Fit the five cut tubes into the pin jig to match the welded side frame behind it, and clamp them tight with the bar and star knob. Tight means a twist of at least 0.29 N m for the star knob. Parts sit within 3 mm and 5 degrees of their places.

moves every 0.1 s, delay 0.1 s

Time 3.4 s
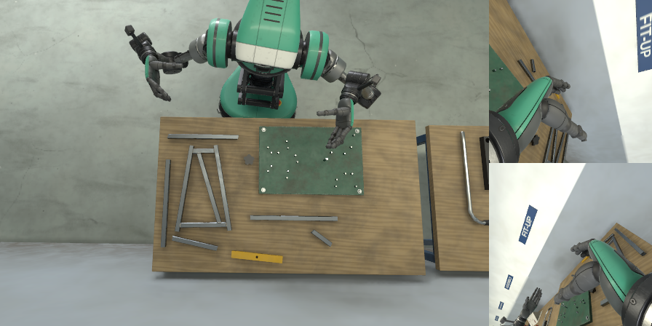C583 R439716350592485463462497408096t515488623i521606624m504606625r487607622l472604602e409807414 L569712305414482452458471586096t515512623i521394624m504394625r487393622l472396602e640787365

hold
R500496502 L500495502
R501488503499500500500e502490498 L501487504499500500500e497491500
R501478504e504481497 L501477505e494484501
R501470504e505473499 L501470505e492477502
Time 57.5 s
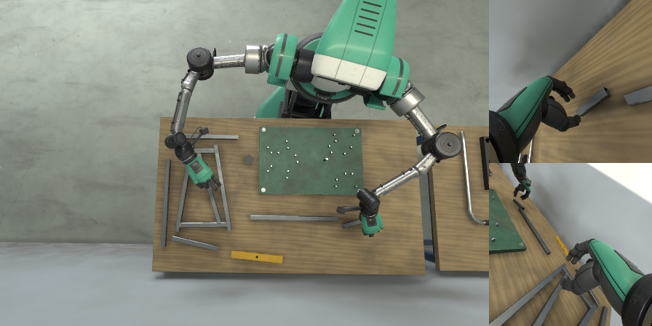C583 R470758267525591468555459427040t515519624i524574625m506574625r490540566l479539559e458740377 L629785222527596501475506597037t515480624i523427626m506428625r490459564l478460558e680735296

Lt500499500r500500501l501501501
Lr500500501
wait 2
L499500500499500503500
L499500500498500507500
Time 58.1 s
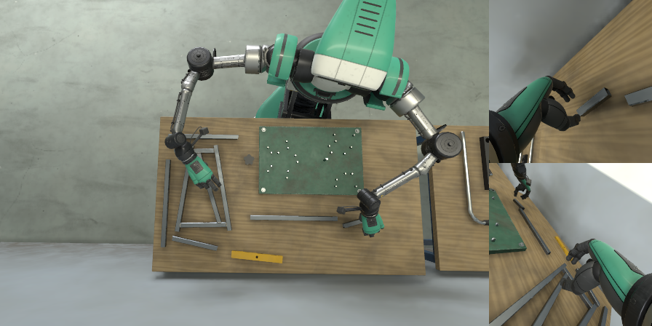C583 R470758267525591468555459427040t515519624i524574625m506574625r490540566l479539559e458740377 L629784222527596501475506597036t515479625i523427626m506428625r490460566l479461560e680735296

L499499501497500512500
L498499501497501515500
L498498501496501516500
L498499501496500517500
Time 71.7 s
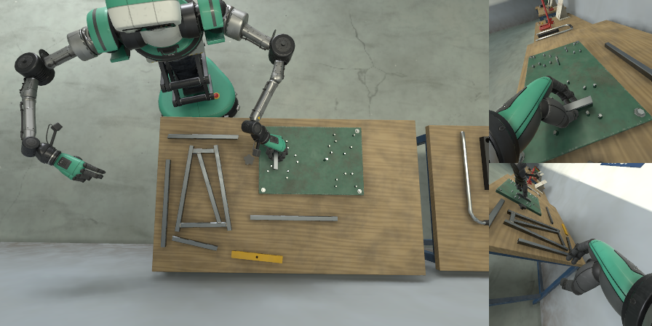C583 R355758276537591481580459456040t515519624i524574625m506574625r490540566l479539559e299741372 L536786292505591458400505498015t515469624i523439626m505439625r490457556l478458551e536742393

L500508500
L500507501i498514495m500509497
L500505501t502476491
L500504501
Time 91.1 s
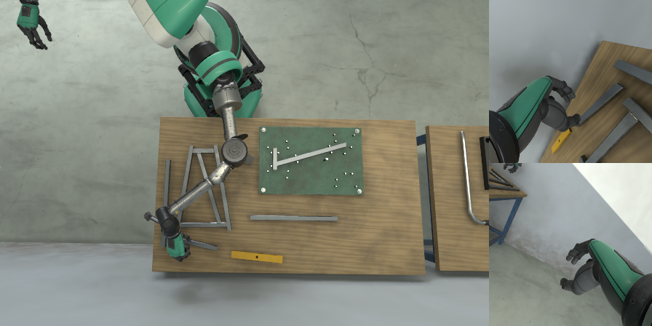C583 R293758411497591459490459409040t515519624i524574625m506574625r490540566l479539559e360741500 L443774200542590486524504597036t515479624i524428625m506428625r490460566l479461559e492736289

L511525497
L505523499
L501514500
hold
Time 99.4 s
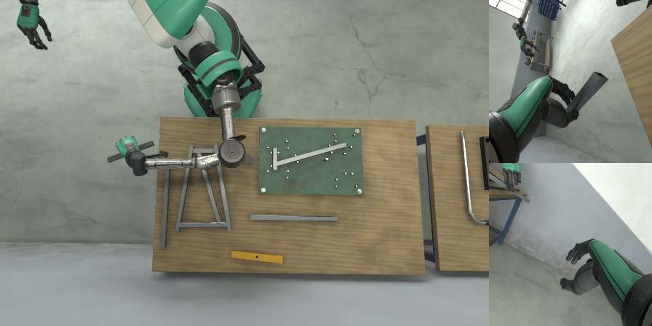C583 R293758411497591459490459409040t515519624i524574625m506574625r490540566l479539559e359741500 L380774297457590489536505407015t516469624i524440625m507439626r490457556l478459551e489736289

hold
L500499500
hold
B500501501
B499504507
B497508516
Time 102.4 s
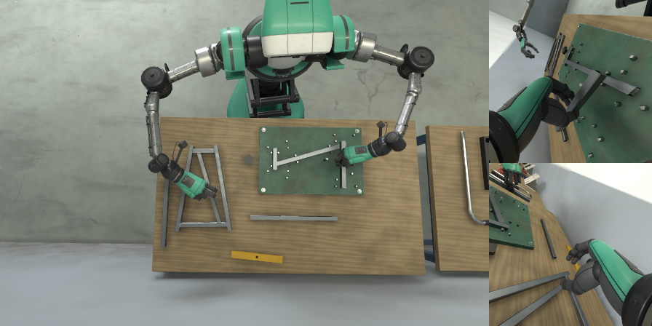C583 R468758258535591479577459451040t515519624i524574625m506574625r490540566l479539559e416741358 L609774286491590457599505490015t517469624i524439626m505440625r490457556l478459551e663736377

B496510523
B498506513
hold
hold
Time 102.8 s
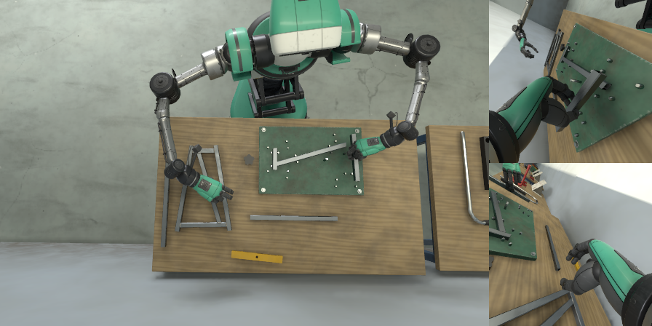C583 R480758257536591481580459456040t515519624i524574625m506574625r490540566l479539559e424741353 L619774293494590456600505495015t517469624i524439626m505440625r490457556l478459551e669736388

hold
Lt500476491
hold
hold
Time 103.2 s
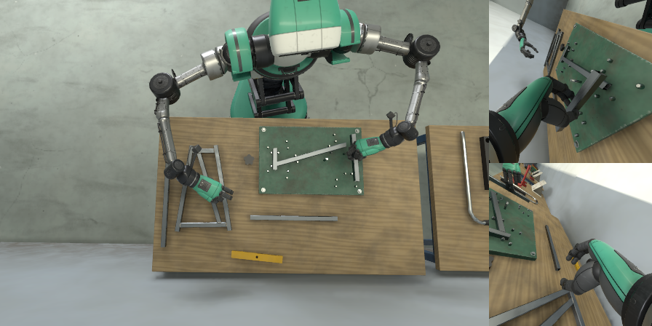C583 R480758257536591481580459456040t515519624i524574625m506574625r490540566l479539559e425741353 L619774292494590456600505495015t516469624i524439626m505440625r490457556l478459551e670736389

hold
L499508500
L498517499
L498521499
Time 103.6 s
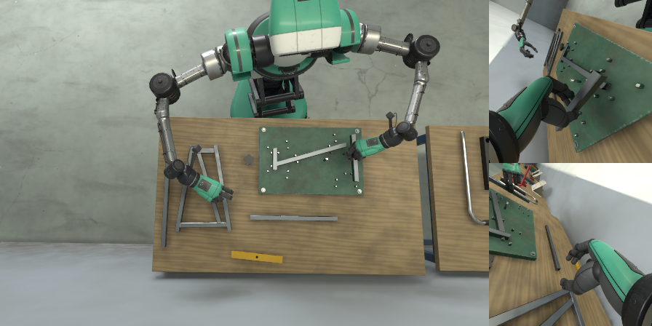C583 R480758257536591481580459455040t515519624i524574625m506574625r490540566l479539559e425741353 L619778292494590456600504495015t516469624i524439626m505440625r490457556l478459551e669737388

L498517499
L499510499
L500503500500499500500
hold
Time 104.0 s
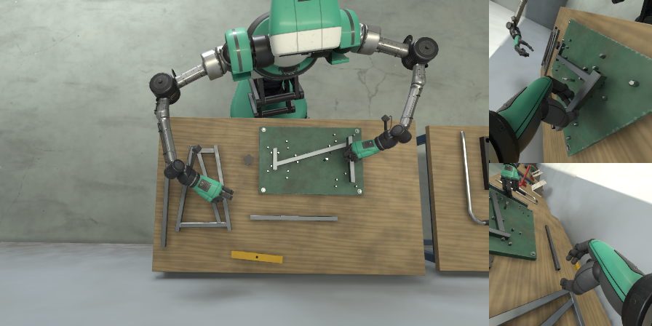C583 R480758257536591481580459455040t515519624i524574625m506574625r490540566l479539559e425741353 L618783292494590456600504496015t516469624i524439626m505440625r490457556l478459551e669738388

hold
Lt499476491
hold
hold
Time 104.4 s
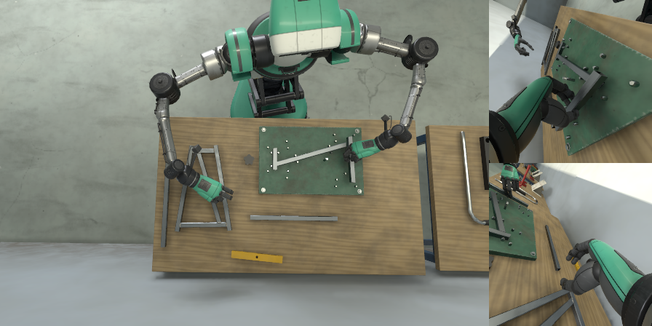C583 R480758257536591481580459456040t515519624i524574625m506574625r490540566l479539559e425741353 L618783292494590456600504496015t515469624i524439626m505440625r490457556l478459551e669738388

hold
L500499501
hold
L500499502
hold
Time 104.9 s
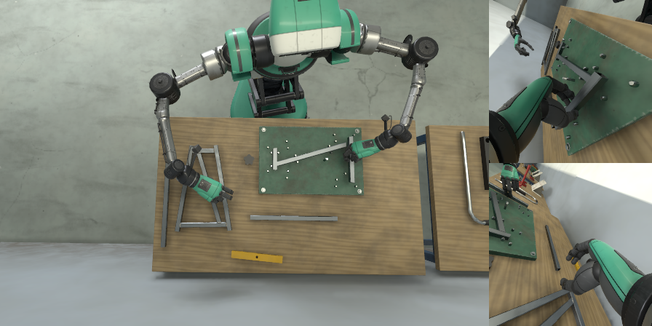C583 R480758257536591481580459456040t515519624i524574625m506574625r490540566l479539559e425741353 L618783292494590456600504496015t515468624i524439625m505439625r490457556l478459551e670738388

hold
L500499500
hold
L500501500
L501504500
L501507500
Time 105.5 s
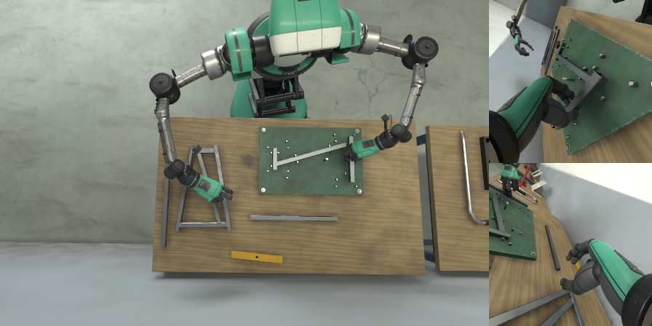C583 R480758257536591481580459456040t515519624i524574625m506574625r490540566l479539559e425741353 L618783292494590456600504496015t515468624i524439625m505439625r490457556l478459551e670738388

L501509501
L500509501
L499509501
L498507500
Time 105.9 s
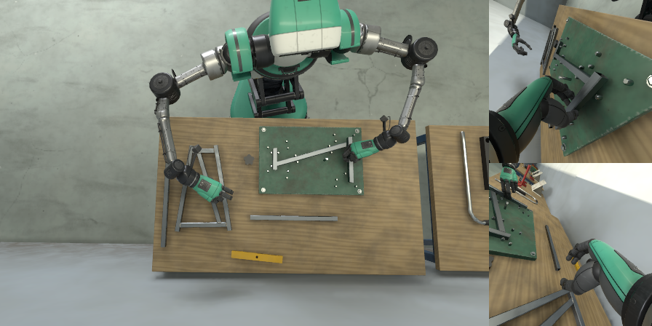C583 R480758257536591481580459456040t515519624i524574625m506574625r490540566l479539559e425741353 L619787292494590456600504496015t515468624i524439625m505439625r490457556l478459551e670740388

L498507500
L499505500
L500505501
hold
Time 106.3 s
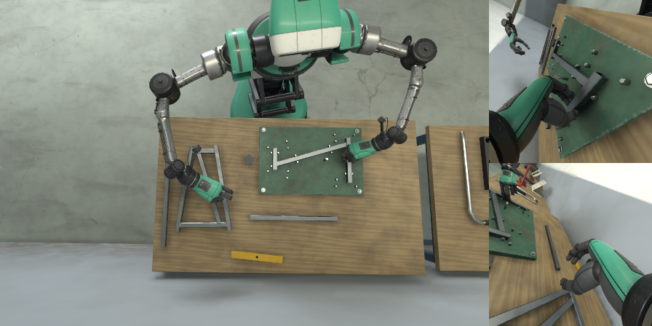C583 R480758257536591481580459456040t515519624i524574625m506574625r490540566l479539559e425741353 L618790292494590456600504496015t515469624i524439625m505439625r490457556l478459551e669740388

L500501501t501476491i497512496m500512495
hold
hold
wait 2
R510500497501504499500t500502500m500499500 Lt501488496i500506498m500506497
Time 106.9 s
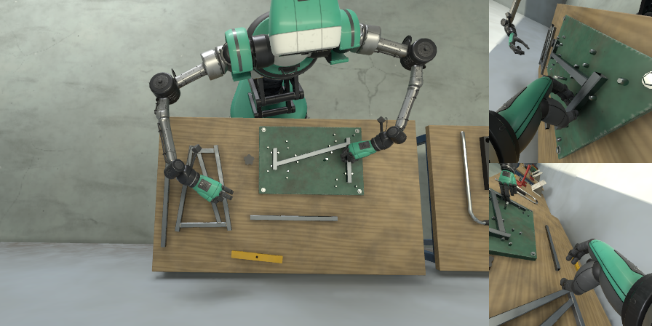C583 R480758257536591481580459456040t515519624i524574625m506574625r490540566l479539559e425741353 L618790292494590456600504496015t514468624i522439626m506439625r490457556l478459551e670741388

R521502492503508498500t501509499i500497500m500496499r500500499l500500499 Lt501500500i501500500m500501500
R533503488505513497500t500502500i500499500m500499500r499500500l501500500 Lt500501500i500499500m500499500
R539504485506516497500t501508499i500496500m500496499r500500499l500500499 L500500500t500501500i499498500m500498500
R544504485507518497500t500497500i500499500m500501500r500500501l500500501 Lt500501500i499497500m500498500
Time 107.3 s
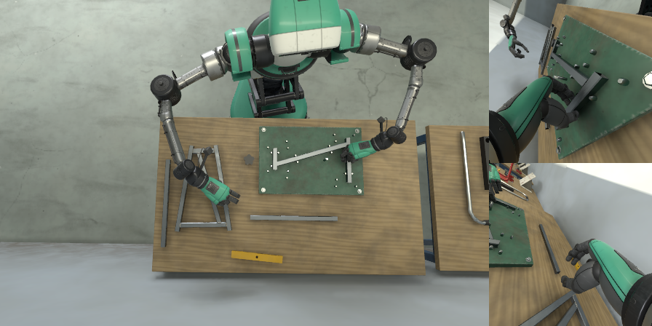C583 R491759252536591481570460441033t515524624i524572625m506572625r490540565l479539559e426742349 L618790292494590456600504496019t515471624i523438626m506438626r490457556l478459551e670741388

R546505484507518496500 L500498500t500502500i500497500m500497500
R547506484507518496500i500501500 L500488500t500508500i500491500m500492500r500500503l500500502
R547507483507518496500 L501475500500499501500t500508500i501491500m500491500r500501504l500501503
R548508483507518496500 L504462500501497502500t500506500r500502507l501502506e500489501
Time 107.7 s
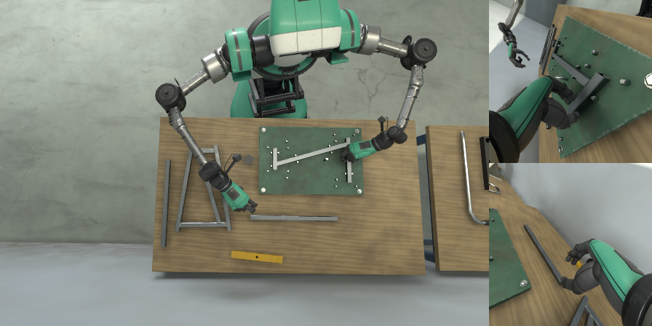C583 R509762245536592482551464421035t515522624i524572625m506572625r490540566l478539560e432742340 L618786292494590456600505497032t515477624i522430626m506431625r490458558l478459553e670740388

R548509483507518496500 L509457499503495503500t500502500i501498500e500487502
R547511483508518496500 L517462498505491505500r500500504l500500503
R547512483509518496500e535496469 L524473498507487507500r500500502l500500502
R547514482510517495500e539497469 L527482498507486510500r500500502l500500502
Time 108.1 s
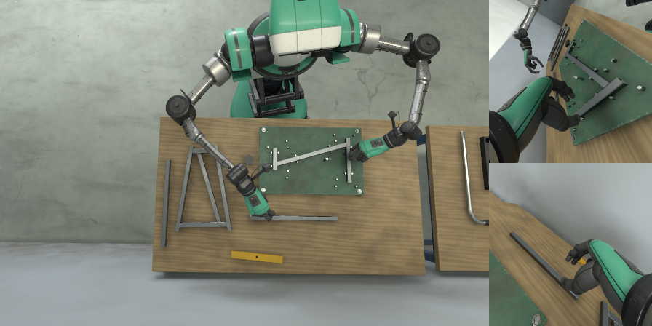C583 R525766239537591483531471409036t515522624i524572625m506572625r490540566l478539560e441741331 L623772292493591460599510506037t515479624i523428626m506428626r490459564l479460557e670736389

R547513482511516495500 L527485498506487512500
R545515482513515495500 L526488498505488514500r500500502
R544516483513514495500 L525488498504488514500
R538524485512512496500 L525489499504487513500
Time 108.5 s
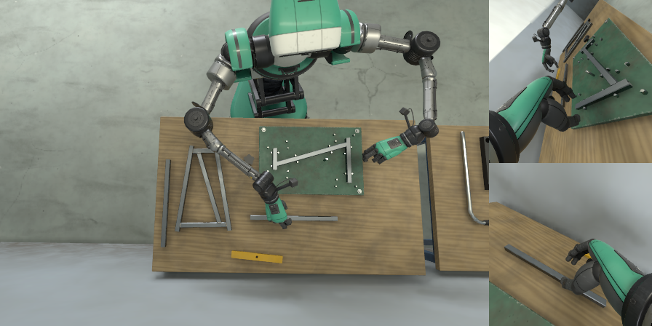C583 R544772232540591490509485401036t515522624i524572625m506572625r490540566l478539560e458741319 L633767291484592466593526525037t515479624i523428626m506427626r490459566l479461559e671737393

R530530489510510497500 L525489499503486512500
R517530493506506498500 L526490499504485510500
R506525497 L526490499505484509500
R500514500 L525489499505483508500
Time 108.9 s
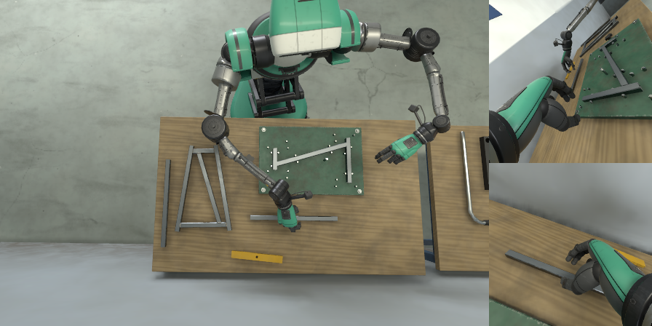C583 R555783228543590496497497400036t515522624i524572625m506572625r490540566l478539560e473744314 L643763291476591466581538544037t515479624i523428626m506427626r490459566l479460559e671738397

L524490499505483507500
L524491499505485506500
R500500500 L522493499504486505500
L516494499503489504500
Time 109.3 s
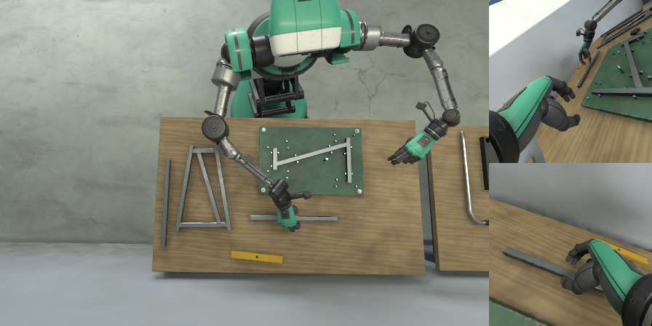C583 R555785228543590496497497400036t515522624i524572625m506572625r490540566l478539560e473746314 L654758290474591467563542565037t515479624i523428626m506427626r490459566l479460559e672738401

L511496499503492503500
L506497500
L502499500
hold
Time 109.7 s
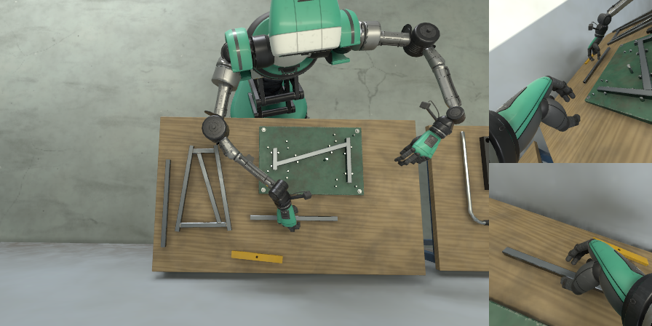C583 R554785228543590496497497400036t515522624i524572625m506572625r490540566l478539560e473746314 L657757290474591467557542571037t515479624i523428626m506427626r490459566l479460559e672738402

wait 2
R495507498500501500500e498499501
R491514497500503499500
R492519497
R497519499
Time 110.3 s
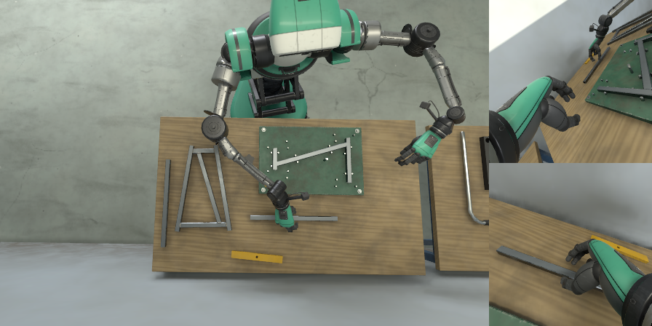C583 R552790227544590495495497400036t515522624i524572625m506572625r490540566l478539560e472747315 L657757290474591467557542571037t515479624i523428626m506427626r490459566l479460559e672738402

R500516500
R500511501
R500506501
R500502500
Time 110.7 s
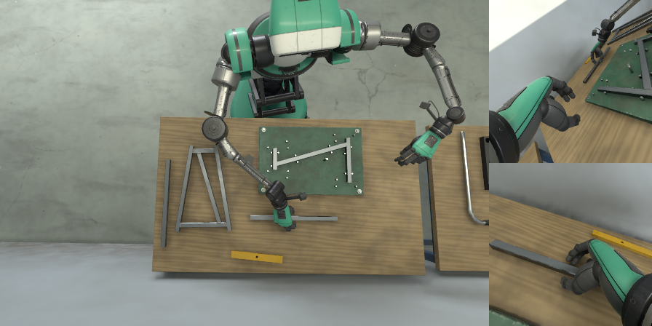C583 R552795227544590495495497400036t515522624i524572625m506572625r490540566l478539560e472749315 L657758290474591468557542571037t515479624i523428626m506427626r490459566l479460559e672738402

hold
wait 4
R500498501
hold
hold
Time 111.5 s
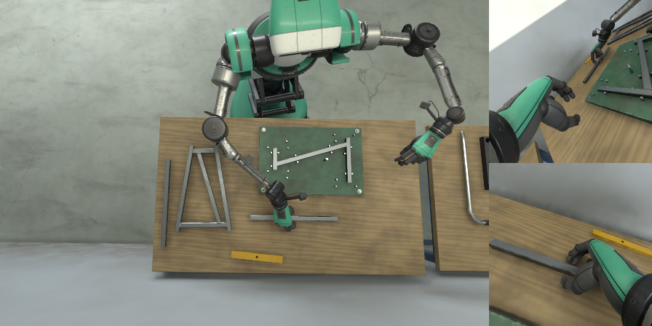C583 R552795227544590495495497400036t515522624i524572625m506572625r490540566l478539560e473749315 L657758290474591467557542571037t515479624i523428626m506427626r490459566l479460559e672738402

hold
R500500500t500502500i500498500m500498500
Rt500507500i500492500m500493500
Rt500511500i500489500m500489500
Rt500510500i500489500m500489500
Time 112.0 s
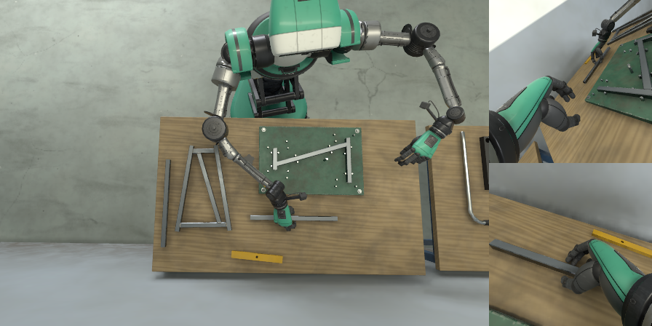C583 R552795227544590495494497400028t515525624i524568625m506569625r490540566l478539560e473749315 L657758290474591467557542571037t515479624i523428626m506427626r490459566l479460559e672738402

Rt500508500i500501500m500499500
Rt501507497i499497498m500498498r500500499l501500499
Rt503523490i498489495m500491494r500500497l501500497
Rt505535482i497480492m499482491
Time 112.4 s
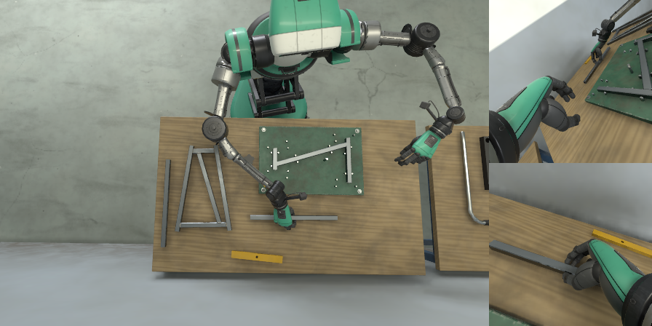C583 R552795227544590495495497400017t515532624i523564625m506564625r490541566l479539559e473749315 L657758290474591467557542571037t515479624i523428626m506427626r490459566l479460559e672738402

Rt505534482i497480492m499482491r500500497
Rt504535482i497478492m499481491r500500497l500500498
Rm500481491l500500498
Rr500500497l501500498
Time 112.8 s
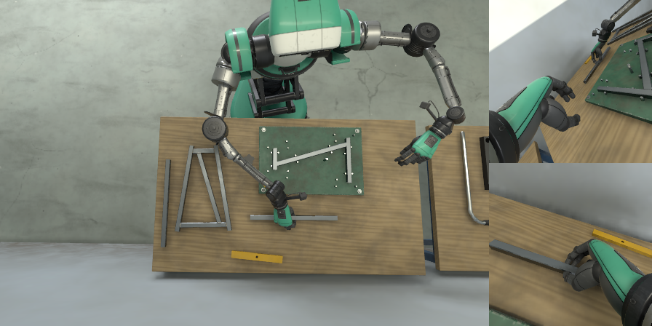C583 R552795227544590495495497400014t515534623i523562625m506563624r490540562l479540556e473749315 L657758290474591467557542571037t515479624i523428626m506427626r490459566l479460559e672738402

Rr500500497l501501498
Rt504535482i497481492m497483492l500501498
R500493500t504533484i497482493m496484493r500501497l500500498
R500482500t503531485i497483493m497485493l500500498
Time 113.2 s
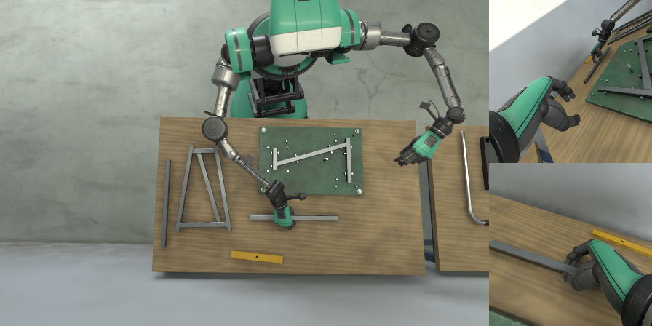C583 R552795227544590495494497400014t516533623i524561625m508562624r490540559l479540554e473749315 L657758290474591468557542571037t515479624i523428626m506427626r490459566l479460559e672738402

R500467501t504530486i497484494m499485493l500501498
R500455502t504529487r499501499e498480499
R504454510499501500500m499486494r499501499e496479500
R511460523500502500500t504528487i497485494l500501499e494482501
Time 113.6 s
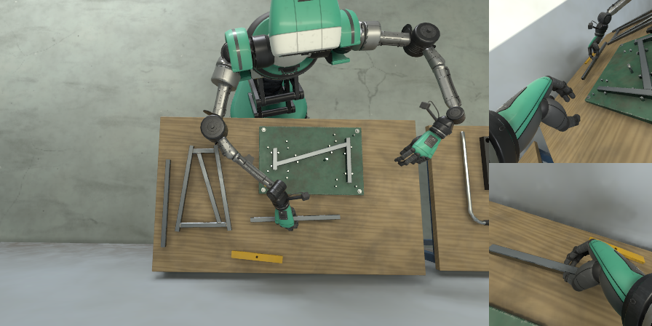C583 R553780228544590494494496400014t515533623i524561625m507562624r490542557l478541551e472743314 L657757290474591467557542571037t515479624i523428626m506427626r490459566l479460559e672738402

R518474536500503500500t504528488r500501499e494488501
R522485544501504500500t505527488e495491501
R524493548501505500500e498494501
R525498549501505501500e503496499
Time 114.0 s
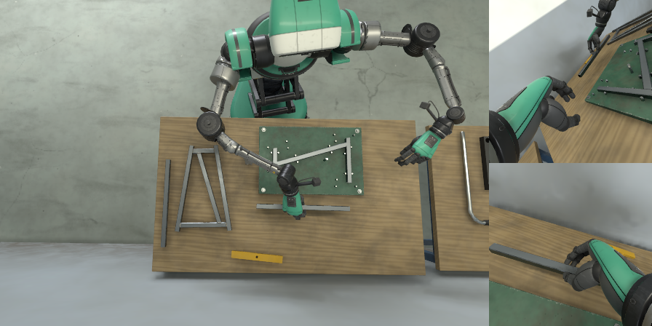C583 R560772242544590492489496401014t515533623i524562625m506562624r490542556l478542551e470739315 L657758290474591468557542571037t515479624i523428626m506427626r490459566l479460559e672738402

R525499550500505501500e507497498
R525503550501505501500e511498497
R523507545501505500500e513500497
R519516537501504500500e513504497
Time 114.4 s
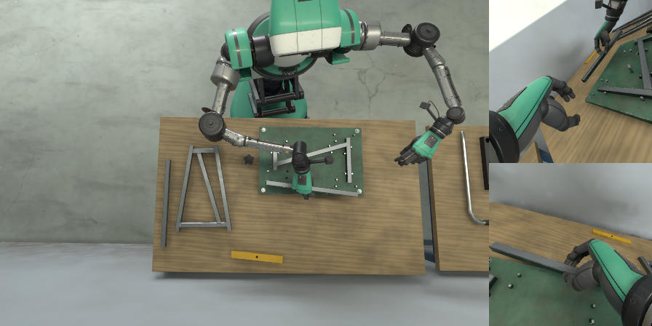C583 R569773261542590489482496402014t515533623i524562625m506562624r490542556l478542551e471738314 L657757290474591467557542571037t515479624i523428626m506427626r490459566l479460559e672738402

R512522525e508508498
R506522513e505509499
R502515504e502507499
R500507502e500503500
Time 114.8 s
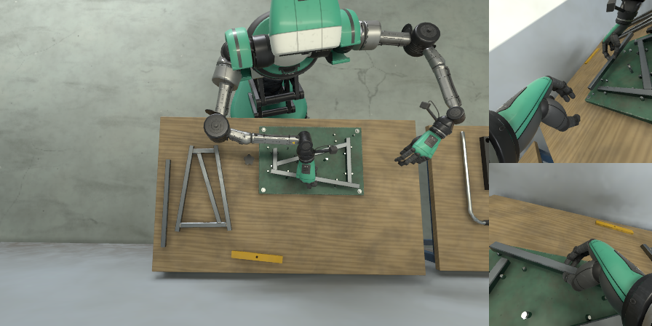C583 R574782270542590488479497402014t515533623i524562625m506562624r490542556l478542551e475741314 L657758290474591468557542571037t515479624i523428626m506427626r490459566l479460559e672738402

hold
hold
hold
R500499500
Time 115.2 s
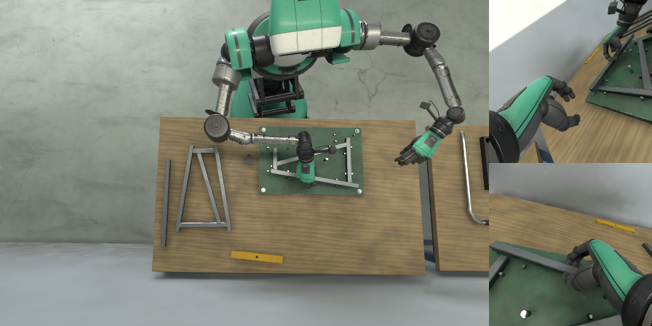C583 R574782270542590488479497402014t515533623i524562625m506562624r490542556l478542551e475741314 L657757290474591467557542571037t515479624i523428626m506427626r490459566l479460559e672738402

hold
hold
hold
R498499500500501498500
R497500500500501497500
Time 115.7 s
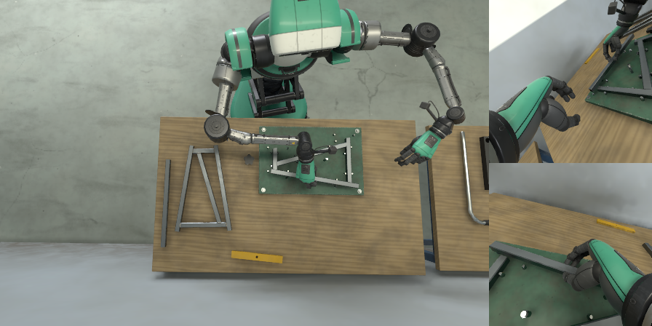C583 R574782270542590488479497402014t515533623i524562625m506562624r490542556l478542551e475742314 L657758290474591468557542571037t515479624i523428626m506427626r490459566l479460559e672738402

R497500499500500497500
R497500500500500497500
hold
hold
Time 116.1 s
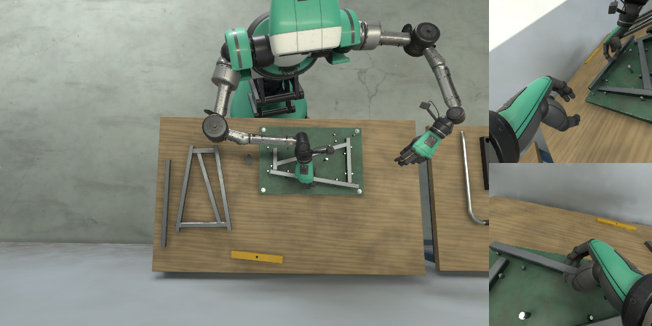C583 R573783269545588488478498402014t515533623i524562625m506562624r490542556l478542551e473743314 L657758290474591468557542571037t515479624i523428626m506427626r490459566l479460559e672738402

R500498500t503528488r500501500
hold
hold
hold
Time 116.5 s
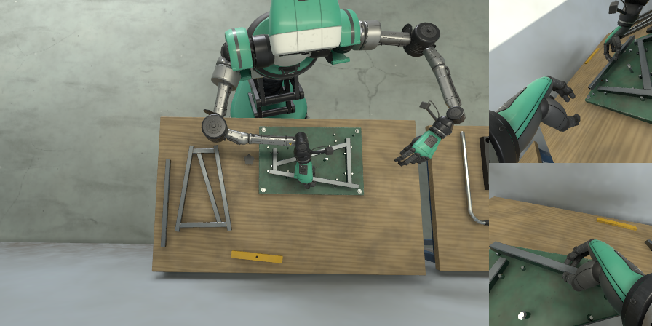C583 R573783269546588488478498402014t515533623i524562625m506562624r490543556l478542551e473743314 L657758290474591468557542571037t515479624i523428626m506427626r490459566l479460559e672738402

R499501501499500500500
R499503501
R499506501
R500507501
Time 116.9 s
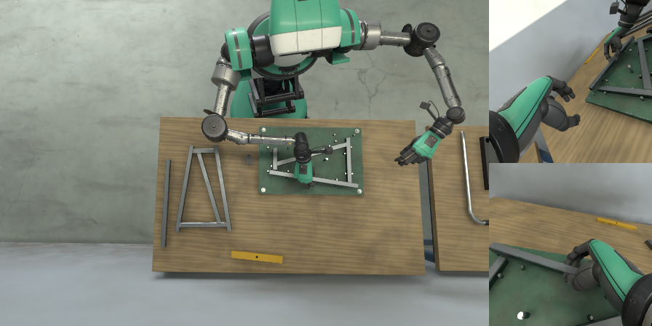C583 R573784269546588487478497402014t515533623i524562625m506562624r490543556l478542551e473743314 L657758290474591468557542571037t515479624i523428626m506427626r490459566l479460559e672738402

R500508502
R500508502
R500507502
R499506501
